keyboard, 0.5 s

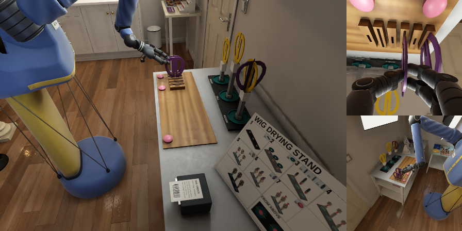R -56 597 1177, 79 60 15, -16 -4 99, 0, tips 0 -9 176, 15 12 177, -15 12 177. Base. Camera 1556, -2 68 74, 100 2 0

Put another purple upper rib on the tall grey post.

> r13 w1
